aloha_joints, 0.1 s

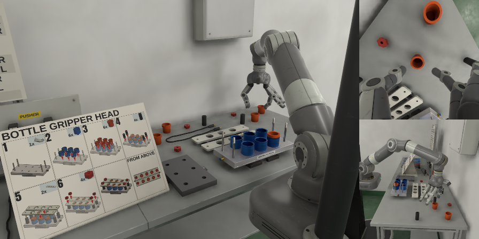R joints 27 48 -16 56 -16 93 71, 641 -393 93, -1 0 -100, -75 -66 0, 64, tips 0 -45 176, 30 124 157, 0 43 178, -30 122 159. Torso joints 680. Base. Camera -268 625 524, 80 -48 -36, -53 -85 -4
[0.463, 0.837, -0.272, 0.971, -0.285, 1.632, 1.244, 0.42, 0.000, -0.045, 0.176, 0.030, 0.124, 0.157, 0.000, 0.043, 0.178, -0.030, 0.122, 0.159, 0.680, 0.000, 0.000, 0.000]

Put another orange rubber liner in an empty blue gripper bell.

[0.465, 0.859, -0.268, 0.972, -0.261, 1.589, 1.263, 0.42, 0.000, -0.045, 0.176, 0.030, 0.124, 0.158, 0.000, 0.042, 0.179, -0.030, 0.126, 0.156, 0.680, 0.000, 0.000, 0.000]
